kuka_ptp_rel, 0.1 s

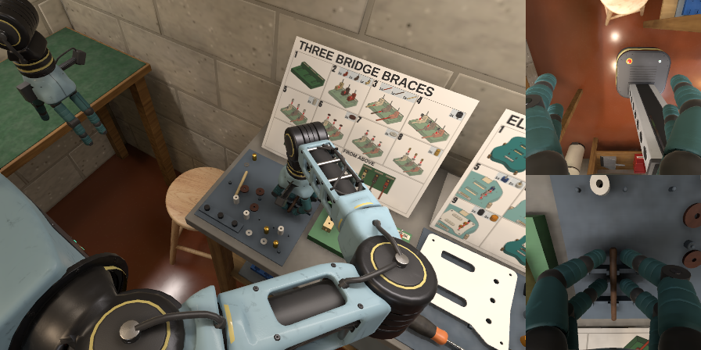R joints 75 46 -92 93 79 -78 -41, 495 -209 874, 0 0 -100, 1 100 0, 13, tips 19 -15 131, 19 15 131, -19 15 131, -19 -15 131. L joints -7 126 13 140 -62 65 -39, 318 250 1047, 0 0 -100, 0 -100 0, 112, tips 19 66 131, 19 -66 131, -19 -66 131, -19 66 131. Torso joints 731. Base. Camera 93 -344 1553, 51 29 -81, 52 -86 2

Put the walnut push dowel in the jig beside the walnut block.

R: GRIP(6.2)
R: SET_thumb({thumb_x 0.0, thumb_y 4.3, thumb_z 0.0})
R: SET_index({index_x 0.0, index_y -5.3, index_z 0.1})
R: SET_middle({middle_x 0.0, middle_y -5.1, middle_z 0.0})
R: SET_ring({ring_x 0.0, ring_y 5.1, ring_z 0.1})
